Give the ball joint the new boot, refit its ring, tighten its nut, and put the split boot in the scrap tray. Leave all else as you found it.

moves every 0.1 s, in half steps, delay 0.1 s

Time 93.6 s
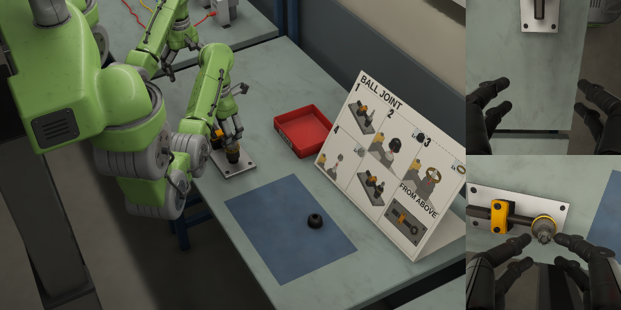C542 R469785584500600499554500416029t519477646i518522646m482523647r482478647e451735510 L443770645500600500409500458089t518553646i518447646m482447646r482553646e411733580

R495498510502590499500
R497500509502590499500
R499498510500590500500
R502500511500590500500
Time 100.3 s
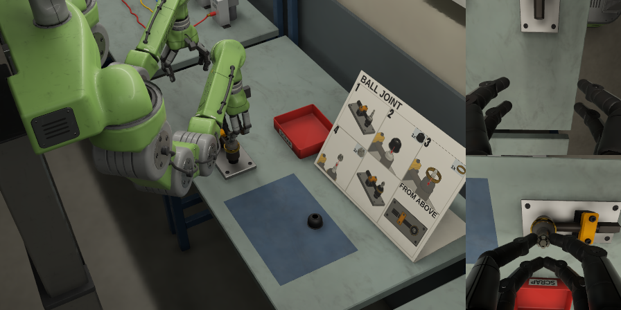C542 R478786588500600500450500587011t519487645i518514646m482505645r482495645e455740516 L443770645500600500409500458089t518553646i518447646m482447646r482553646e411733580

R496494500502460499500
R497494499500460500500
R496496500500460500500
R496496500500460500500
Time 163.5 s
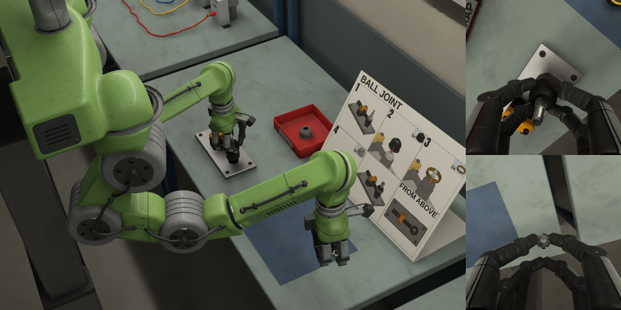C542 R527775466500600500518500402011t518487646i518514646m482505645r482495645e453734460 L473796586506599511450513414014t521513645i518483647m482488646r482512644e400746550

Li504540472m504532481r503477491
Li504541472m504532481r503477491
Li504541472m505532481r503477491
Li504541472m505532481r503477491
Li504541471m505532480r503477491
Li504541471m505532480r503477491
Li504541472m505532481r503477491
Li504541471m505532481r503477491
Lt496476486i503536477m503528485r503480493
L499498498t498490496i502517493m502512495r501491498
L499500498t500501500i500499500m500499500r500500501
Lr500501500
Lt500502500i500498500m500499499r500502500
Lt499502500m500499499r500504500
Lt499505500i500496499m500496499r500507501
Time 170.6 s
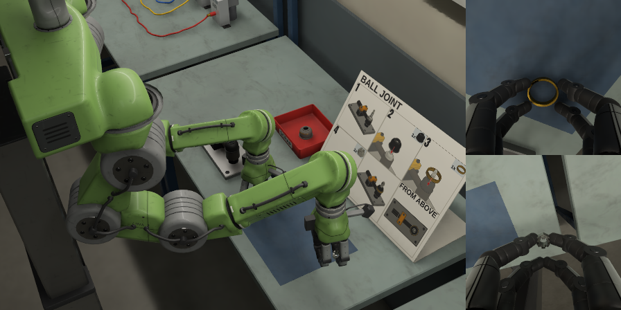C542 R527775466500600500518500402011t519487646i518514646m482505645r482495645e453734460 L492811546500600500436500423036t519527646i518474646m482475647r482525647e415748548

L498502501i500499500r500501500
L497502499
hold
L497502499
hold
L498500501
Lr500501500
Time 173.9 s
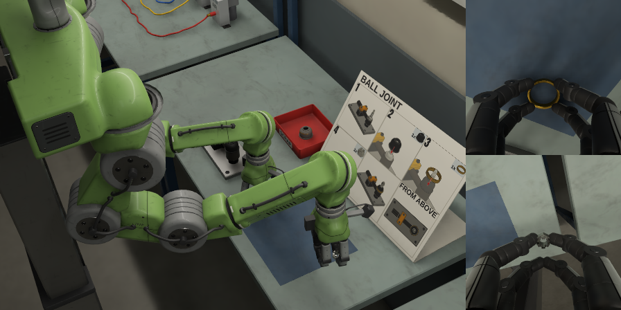C542 R527775466500600500518500402011t519487646i518514646m482505645r482495645e453734460 L492812546500600500436500423025t519521646i518480646m482481646r482520646e415748548

L498502501
hold
hold
L497500499
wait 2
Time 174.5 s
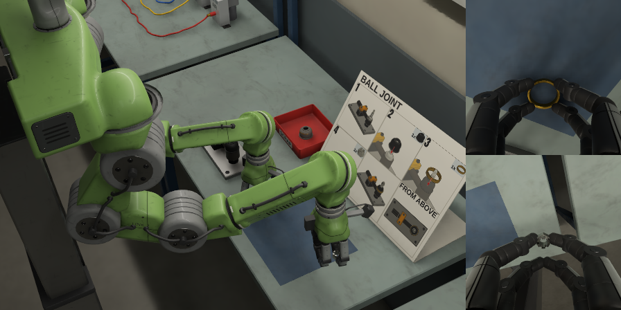C542 R527775466500600500518500402011t519487646i518514646m482505645r482495645e453734460 L492812546500600500436500423025t519521646i518480646m482481646r482520646e415748548

hold
L498498501
L498494501
L498490501
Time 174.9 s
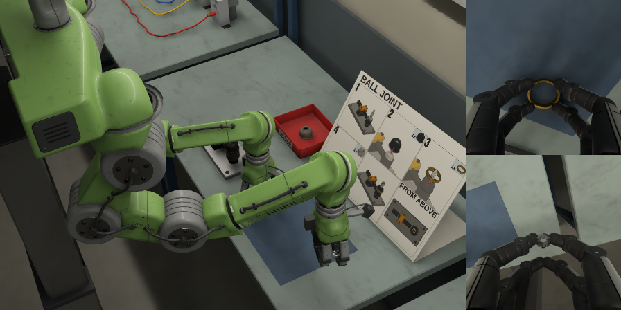C542 R527775466500600500518500402011t519487646i518514646m482505645r482495645e453734460 L492811546500600500436500423025t519521646i518480646m482481646r482520646e415748548

L498486501
L496484500
L497480499i500514494
L499480498
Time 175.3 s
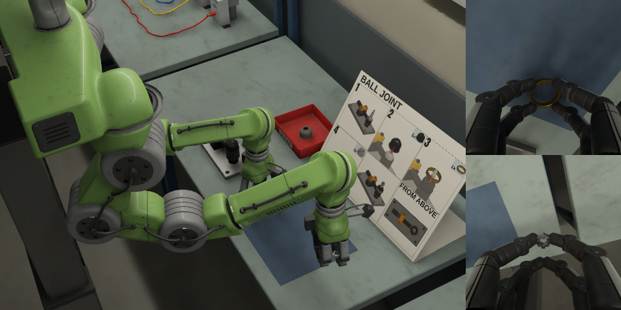C542 R527775466500600500518500402011t519487646i518514646m482505645r482495645e453734460 L492809546500600500436500423019t519518645i518483645m482484645r482520647e415747548

L500480500
hold
Rt499515493i501476489
Ri501476489
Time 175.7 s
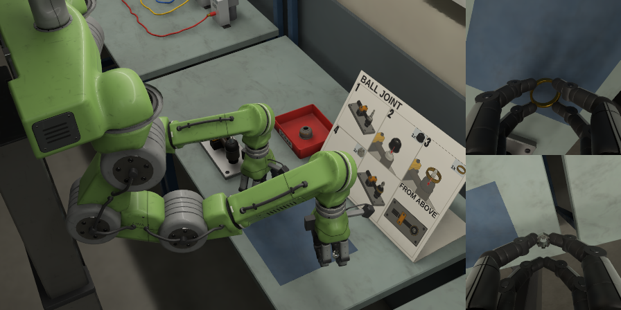C542 R527775466500600500518500402011t519487646i518514646m482505645r482495645e453734460 L492806546500600500436500423019t520518645i518483645m482484645r482520647e415746548

Ri501476488
Ri501476488
L497502499
L497506499
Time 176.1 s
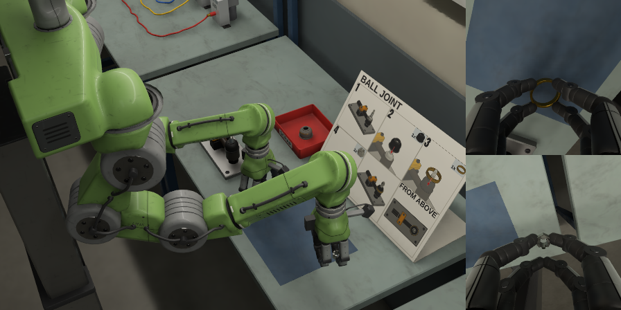C542 R527775466500600500518500402011t518487646i518514646m482505645r482495645e453734460 L492806546500600500436500423019t520518645i518483645m482484645r482520647e415746548

L498508501
L498510501
L497512502
L496510500
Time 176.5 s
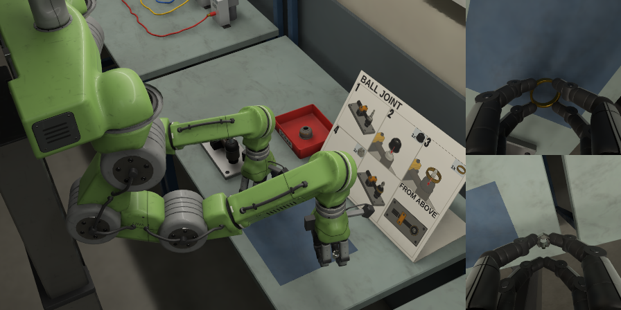C542 R527775466500600500518500402011t518487646i518514646m482505645r482495645e453734460 L492808546500600500436500423019t520518645i518483645m482484645r482520647e415747548

L497506499
L497506499
L497504499
L497504499
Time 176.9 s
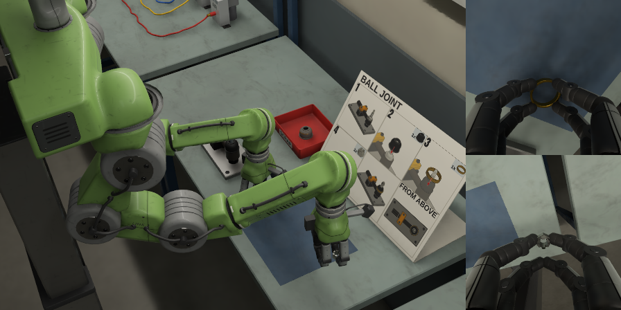C542 R527775466500600500518500402011t518487646i518514646m482505645r482495645e453734460 L492810546500600500436500423019t520518645i518483645m482484645r482520647e415747548

hold
L498498501
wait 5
L497500499i500514494r500481492
Lt499494498i500511496m500511496r500484494
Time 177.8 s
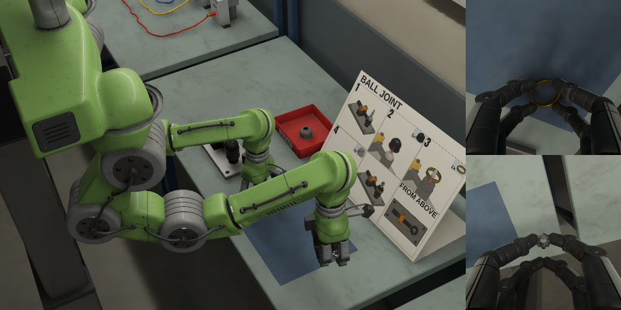C542 R527775466500600500518500402011t518487646i518514646m482505645r482495645e453734460 L492810546500600500436500423019t520518645i518483645m482484645r482520647e415748548

Lt499502500i500500499m500500499r500495497
Lt499510502i500489502m500489502r500507500
Lt499512502i500486502m500486502r500510500
Lt499512502i500486502m500485502r500512501
Lt500505500i500493500m500492500r500507500
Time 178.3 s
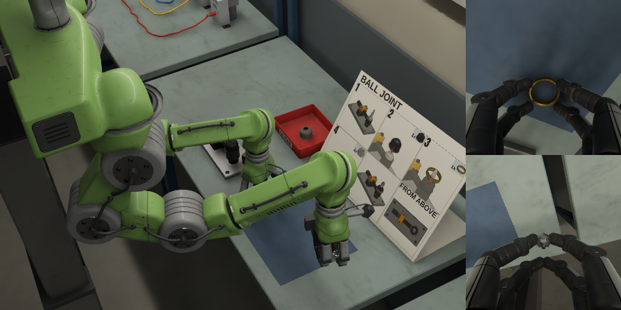C542 R527775466500600500518500402011t518487646i518514646m482505645r482495645e453734460 L492810546500600500436500423035t519526646i518475646m482476646r482525646e415748548

Li500498500m500497500
hold
L497496499m500501500r500499500
L498492501
L498490501
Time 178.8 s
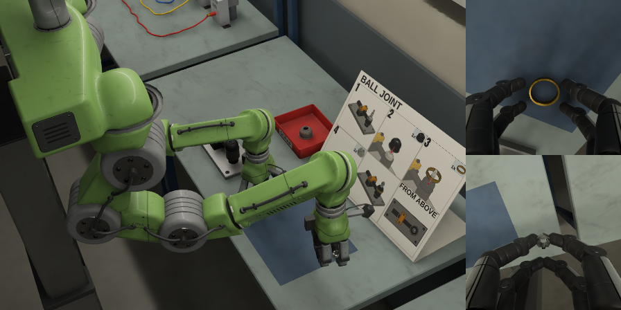C542 R527775466500600500518500402011t518487646i518514646m482505645r482495645e453734460 L492810546500600500436500423047t519531647i518469647m482468647r482531646e415748548

L497488499
L497490499
hold
Rt501515493i499476488
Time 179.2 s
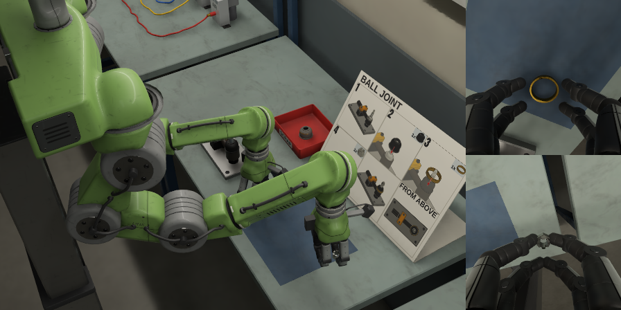C542 R527775466500600500518500402011t518487646i518514646m482505645r482495645e453734460 L492808546500600500436500423046t519531647i518469647m482469647r482531646e414747548

Ri499476488
Ri499476488
Ri499476488 Lt500503501i500497501m500497501r500503501
Ri499476488 Lt500514503i500486503m500486503r500514503
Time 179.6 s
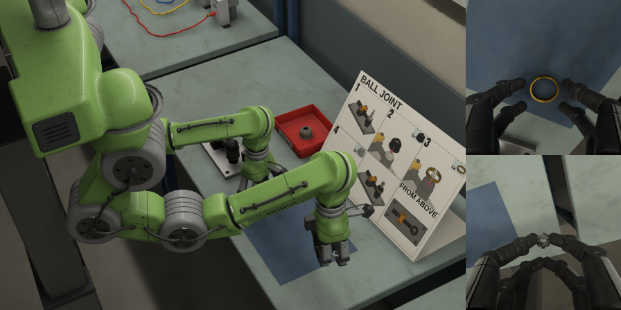C542 R527775466500600500518500402011t519487646i518514646m482505645r482495645e453734460 L492808546500600500436500423046t519531647i518469647m482469647r482531646e415747548

Ri499476488 Lt500526503i500471503m500471503r500529503
Ri499476488 Lt500536499i500464499m500464499r500537499
Ri499476488 Lt500526498i500471497m500471497r500530497
Rm500479488r500521488 Lt500517497
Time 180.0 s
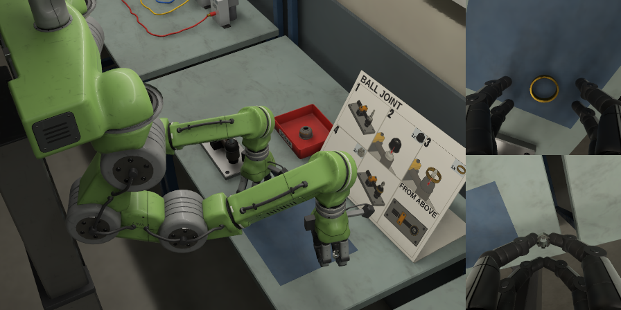C542 R527775466500600500518500402011t519487646i518514646m482505645r482495645e453734460 L492808546500600500436500423111t519564649i518437649m482437649r482563649e415747548

hold
Rm500480488r500520488 Li500498499
Rm500481488 Lt500499500r500499500
Rm500480488 Lt500488500i500506500m500505500r500494500
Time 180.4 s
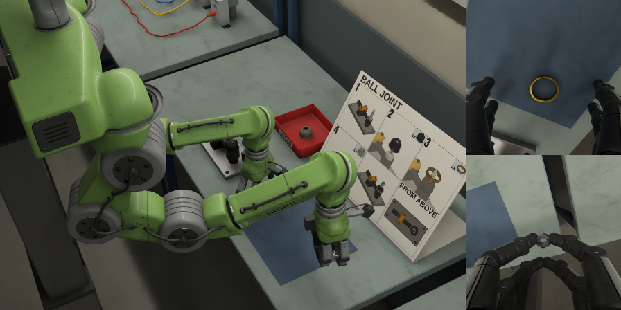C542 R527775466500600500518500402011t519487646i518514646m482505645r482495645e453734460 L492808546500600500436500423126t519574647i518427647m482427647r482574647e415747548

Lt500487500i500511500m500511500r500489500
Lt500490500i500511500m500511500r500489500
Rm500479488r500520488 Lt500494499i500510499m500510499r500489499
Lt500495499i500510499m500510499r500489499
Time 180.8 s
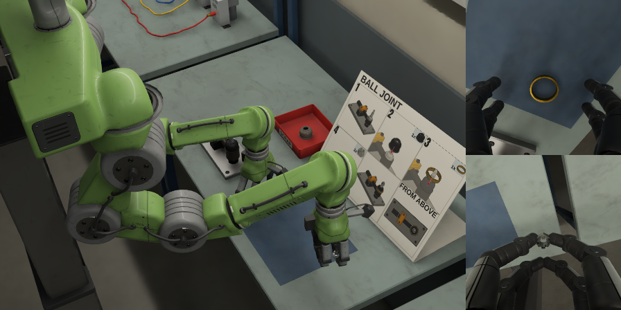C542 R527775466500600500518500402011t519487646i518514646m482505645r482495645e453734460 L492808546500600500436500423109t519562647i518437647m482437647r482563647e415747548

Rr500521488 Lt500495500i500511500m500510500r500489500
Lt500494500i500512500m500511500r500488500
Lt500493500i500512497m500512498r500487495
Lt500493500i500512493m500511495r500488492
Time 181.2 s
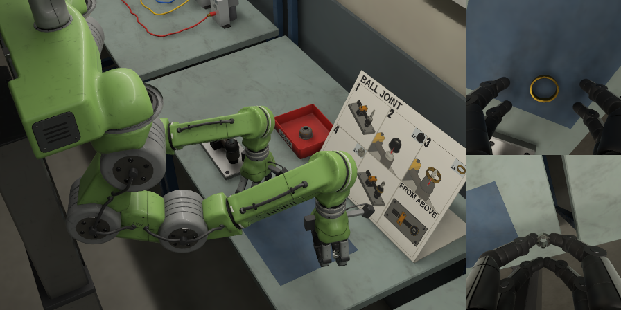C542 R527775466500600500518500402011t519487646i518514646m482505645r482495645e453734460 L492808546500600500436500423090t519555647i518449647m482449647r482550647e415747548

Lt500492500i500513487m500512489r500488486
Lt500492497i500512487m500512486r500489488
Lt500491493i500509491m500511489r500496493
Lt500491490i500503496m500503494r500497497
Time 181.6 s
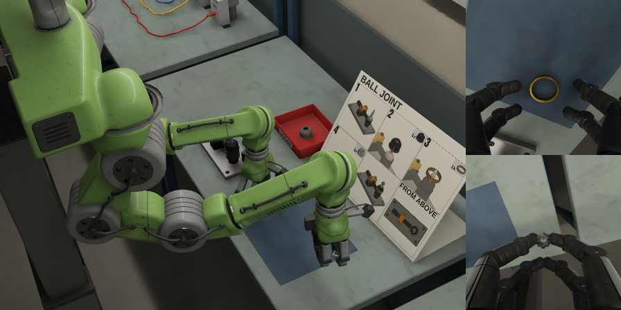C542 R527775466500600500518500402011t519487646i518514646m482505645r482495645e453734460 L492808546500600500436500423059t519543645i518469633m482467634r482531632e415747548

Lt500489487i500502499m500503498r500497499
Lt500490492r500500499
Lt500496501i500506498m500507498r500497498
Lt500505504i500501500m500501500r500499500
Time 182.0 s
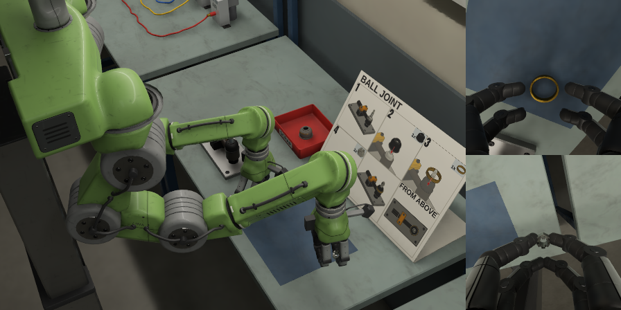C542 R527775466500600500518500402011t519487646i518514646m482505645r482495645e453734460 L492808546500600500436500423043t519530632i518471631m482471630r482530630e415747548

Lt500501498
Lt500497495
Lt500495495
Lt500500499i500502499m500502499r500498499
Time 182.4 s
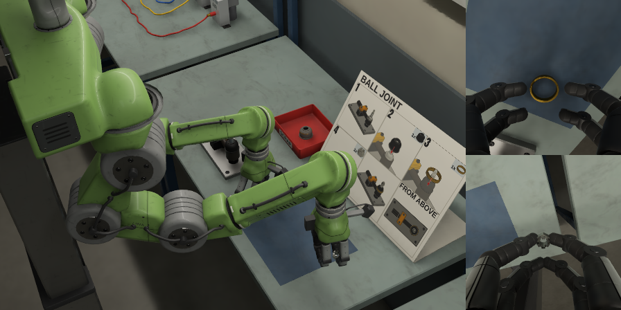C542 R527775466500600500518500402011t519487646i518514646m482505645r482495645e453734460 L492808546500600500436500423043t519531632i518473631m482472630r482528630e415747548

Lt500496498i500507498m500507498r500492498
L497500499t500499500i500499500m500499500r500500501
L497502499m500498501r500502501
L497504499i500496501
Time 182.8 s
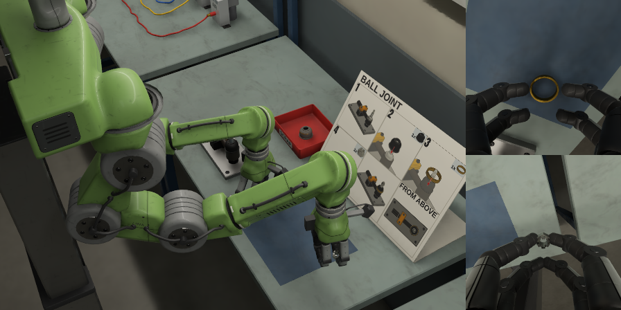C542 R527775466500600500518500402011t519487646i518514646m482505645r482495645e453734460 L492808546500600500436500423036t519528630i518476630m482476629r482524629e415747548

hold
L497502499
hold
hold
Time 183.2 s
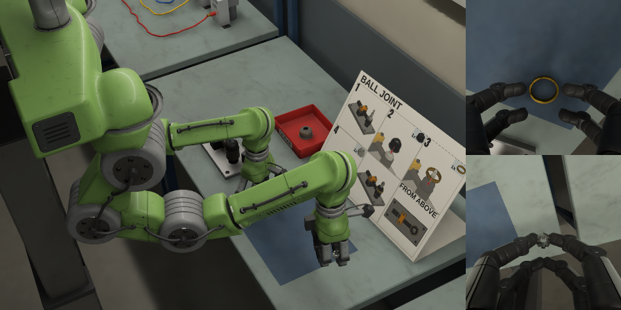C542 R527775466500600500518500402011t519487646i518514646m482505645r482495645e453734460 L491809546500600500436500423040t519528631i518472630m482473630r482528631e414747548

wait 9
L497502499
L497506499
L498510501
L498510501
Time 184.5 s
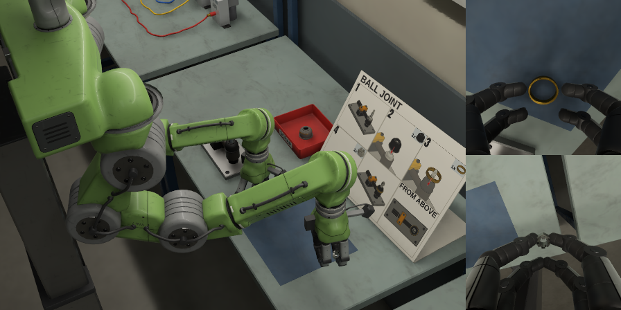C542 R527775466500600500518500402011t519487646i518514646m482505645r482495645e453734460 L491810546500600500436500423040t519528631i518472630m482473630r482528631e414747548

L498510501
L497510499
L497510499
L499508498
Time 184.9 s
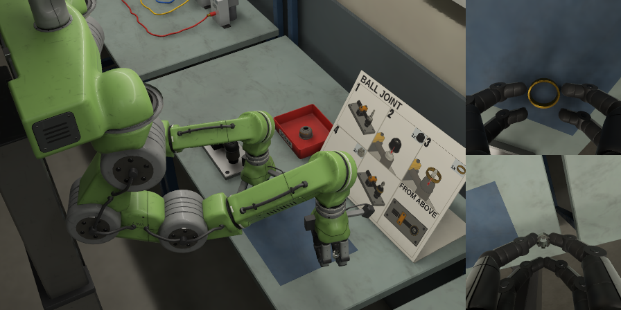C542 R527775466500600500518500402011t519487646i518514646m482505645r482495645e453734460 L491812546500600500436500423040t519528631i518472630m482473630r482528631e414748548

L499508498
L497506499
L498504501
L498502501
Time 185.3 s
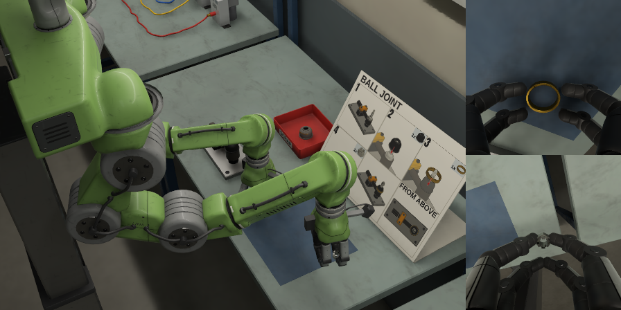C542 R527775466500600500518500402011t519487646i518514646m482505645r482495645e453734460 L491814546500600500436500423040t519528631i518472630m482473630r482528631e414749548

L498502501
L498502501
L498502501
hold
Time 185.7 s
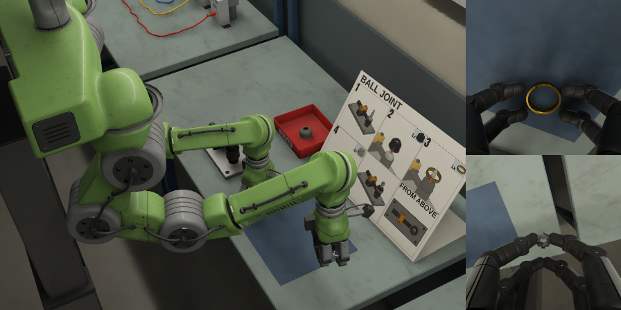C542 R527775466500600500518500402011t519487646i518514646m482505645r482495645e453734460 L492815546500600500436500423040t519528631i518472630m482473630r482528631e415749548

L497502499
hold
L498502501
hold
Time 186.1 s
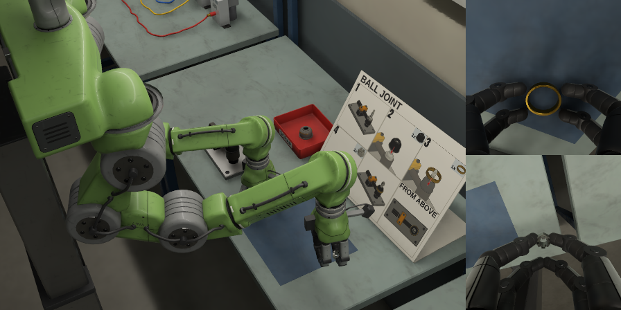C542 R527775466500600500518500402011t519487646i518514646m482505645r482495645e453734460 L491815546500600500436500423040t519528631i518472630m482473630r482528631e415749548

L498502501
L497502499
L497504499
hold
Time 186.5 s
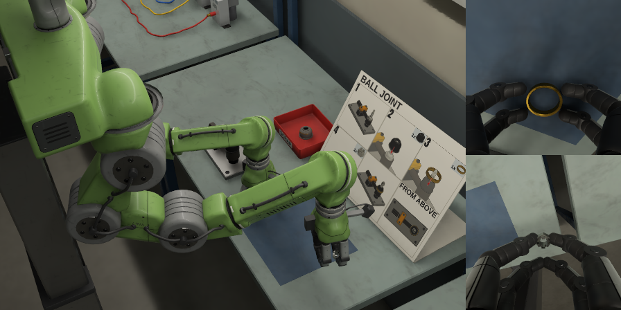C542 R527775466500600500518500402011t519487646i518514646m482505645r482495645e453734460 L492816546500600500436500423040t519528631i518472630m482473630r482528631e415749548

L497498499m500499500
hold
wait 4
Lt500498500i500501500m500501500r500498500
Lt500494500i500505500m500505500r500495500
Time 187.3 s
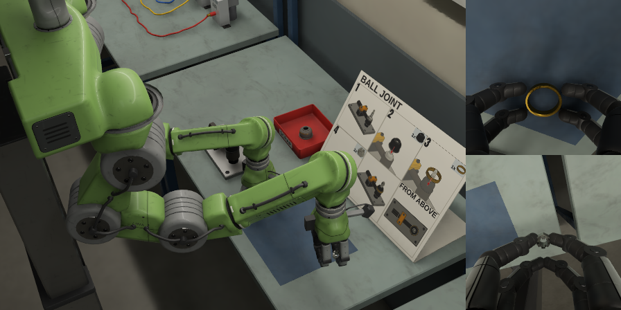C542 R527775466500600500518500402011t519487646i518514646m482505645r482495645e453734460 L491816546500600500436500423040t519528631i518472630m482472630r482528630e415749548

Rt499515493i501476488m500478488
Ri501476488 Li500505500m500505500r500495500
Ri501476488 Lt500498500i500505500m500505500r500495500
Ri501476488 L498500501t500503500i500505500m500502500r500495500
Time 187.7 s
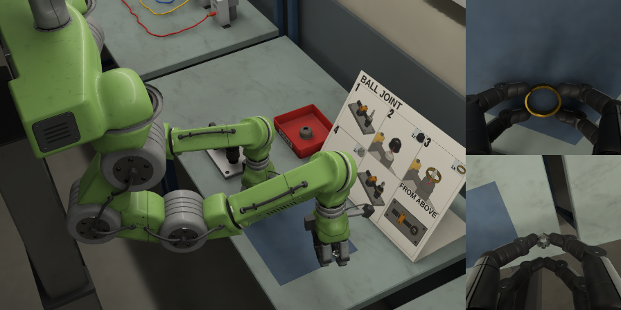C542 R527775466500600500518500402011t518487646i518514646m482505645r482495645e453734460 L492816546500600500436500423030t519523631i518477631m482477631r482523630e415749548

L498502501t500502499i500501499r500499499
Lt500499498i500504498m500504498r500496498
L497502499t500496498i500506497m500506497r500493497
Lt500497499i500505498m500505498r500494498
L497502499t500499500i500504498m500504498r500495498
hold
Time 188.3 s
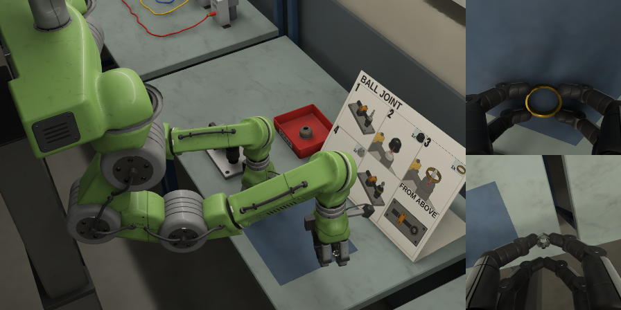C542 R527775466500600500518500402011t518487646i518514646m482505645r482495645e453734460 L492816546500600500436500423029t519524630i518478630m482478630r482522630e415749548

Li500505498m500505498r500494498
Lt500498500i500506498
Lm500506498
Lt500498499
L497500499
hold
hold
L497502499
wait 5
L497500499
hold
hold
L498496501
L498494501
L500490500
L500486500
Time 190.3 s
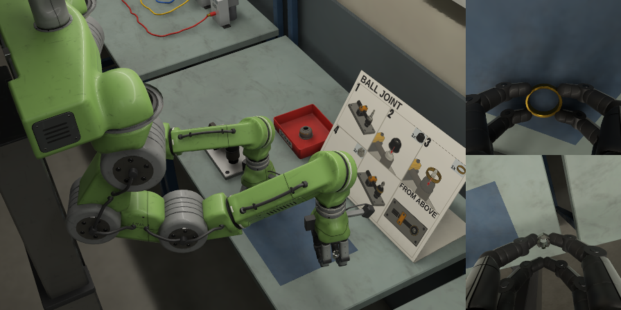C542 R527775466500600500518500402011t518487646i518514646m482505645r482495645e453734460 L491815546500600500436500423029t519524630i518478630m482478630r482522630e415749548

L500482500
L498480501
L497480499
L497480499
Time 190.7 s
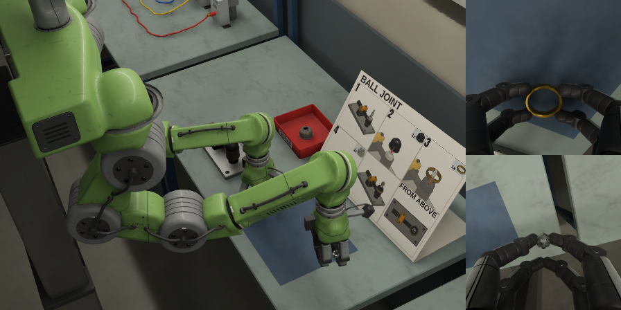C542 R527775466500600500518500402011t518487646i518514646m482505645r482495645e453734460 L492813546500600500436500423029t519524630i518478630m482478630r482522630e415748548

L497480499
L498482501
L498488501
hold
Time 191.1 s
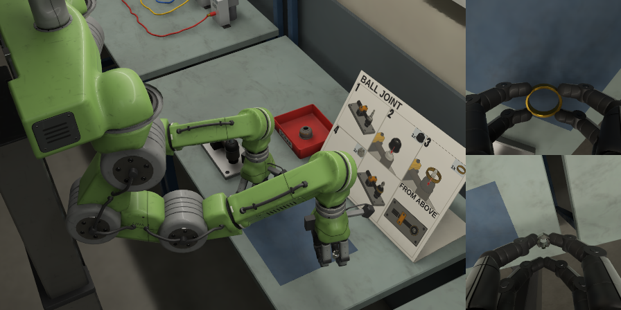C542 R527775466500600500518500402011t518487646i518514646m482505645r482495645e453734460 L492808546500600500436500423029t519524630i518478630m482478630r482522630e414747548

hold
Ri499476488
Rt501515493i499476488 L497496499
Ri499476488 L497488499
Ri499476488 L498478501
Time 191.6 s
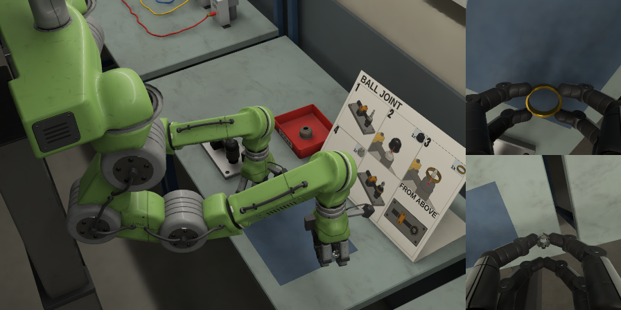C542 R527775466500600500518500402011t519487646i518514646m482505645r482495645e453734460 L491807546500600500436500423029t519524630i518478630m482478630r482522630e414746548

Rt500515493i499476488 L499464503
Ri499476488 L499456506
Ri499476488 L495452510
Ri499476488 L491452515
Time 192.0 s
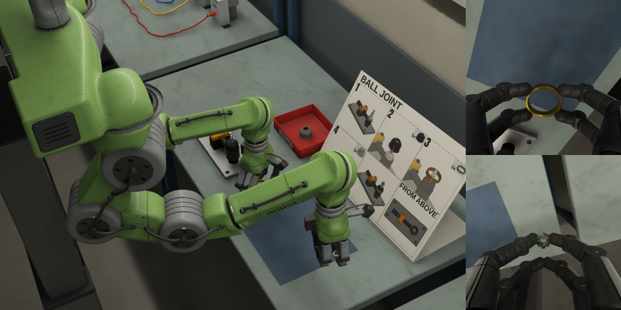C542 R527775466500600500518500402011t519487646i518514646m482505645r482495645e453734460 L491799547500600500436500423029t519524630i518478630m482478630r482522630e414743548

Ri499476488 L490452521
Ri499476488 L487456525
Ri499476488 L485458529
Ri499476488 L482462531m500505498r500493497
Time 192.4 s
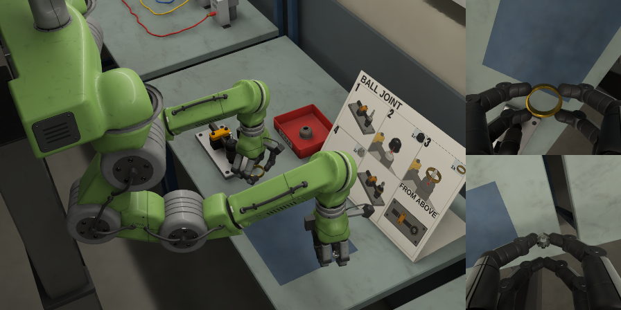C542 R527775466500600500518500402011t519487646i518514646m482505645r482495645e453734460 L490791551500600500436500423029t519524630i518478630m482478630r482522630e413740549

Ri499476488 L479466535
Ri499476488 L480470539
L478474540
L477478541
